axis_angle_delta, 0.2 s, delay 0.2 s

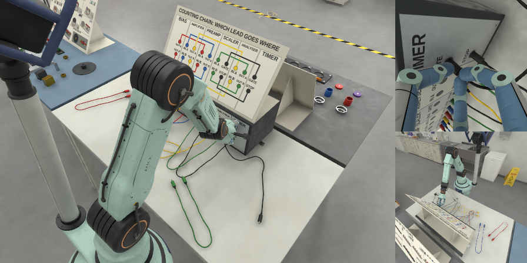R 532 50 127, 68 15 -72, -73 24 -64, 7, tips 0 -19 147, 7 2 142, -7 3 142. Base. Camera -130 -355 925, 52 46 -72, 66 -75 0

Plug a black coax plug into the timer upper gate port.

position: -0.6 0.1 -0.1; rotation: 0.17 -0.96 -0.21 0.6; gripper: 1.3; thumb: 0.0 0.0 0.0; index: -1.8 -0.8 -1.3; middle: 1.8 -0.8 -1.2
base: 0.1 0.0 0.0
